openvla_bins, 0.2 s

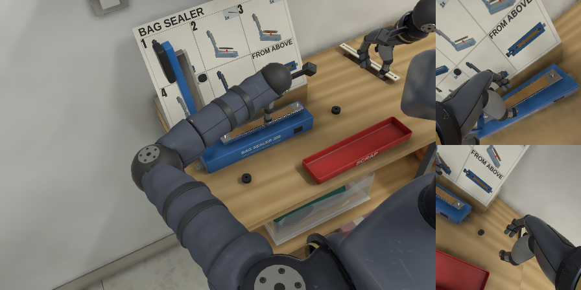R 397 -197 965, 12 66 74, -41 -64 64, 40, tips 15 20 124, 24 74 125, 7 74 125, -10 40 66, -21 39 60. L 115 -82 1012, 12 66 74, 41 65 -64, 48, tips 15 -16 124, 24 -78 126, 6 -78 126, -10 -40 66, -22 -39 59. Base. Camera 810, -12 -66 -74

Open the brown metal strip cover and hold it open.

128 128 128 128 128 128 105 128 128 128 128 128 128 128 128 128 128 128 128 128 128 128 129 132 133 128 127 127 126 128 128 128 128 128 128 128 128 128 128 128 128 128 128 128 128 128 128
